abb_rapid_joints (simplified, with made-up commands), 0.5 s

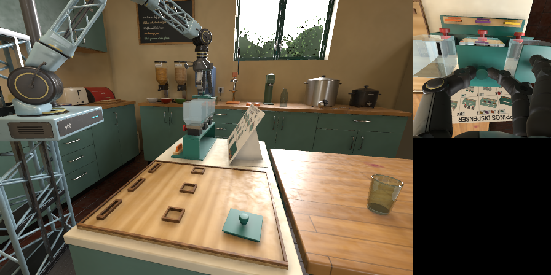R joints -22 30 9 86 -5 65 -41, 699 334 348, 0 -1 -100, 30 95 -1, 18, tips 0 -22 175, 30 95 176, 0 19 177, -30 96 176. Torso joints 494. Base. Camera 651 -780 394, 7 96 -28, 100 -7 1
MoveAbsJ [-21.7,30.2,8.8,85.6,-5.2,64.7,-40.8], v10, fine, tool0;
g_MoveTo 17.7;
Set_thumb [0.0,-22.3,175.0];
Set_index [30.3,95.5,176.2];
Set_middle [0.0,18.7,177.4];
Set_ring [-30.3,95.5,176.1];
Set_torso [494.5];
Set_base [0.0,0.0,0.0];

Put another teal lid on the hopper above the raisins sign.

MoveAbsJ [-21.6,30.3,8.7,85.9,-5.2,64.4,-40.8], v10, fine, tool0;
g_MoveTo 3.0;
Set_thumb [0.0,1.6,164.4];
Set_index [30.3,95.9,176.1];
Set_middle [0.0,-18.4,158.1];
Set_ring [-30.3,96.0,176.0];
Set_base [-0.1,0.0,0.0];
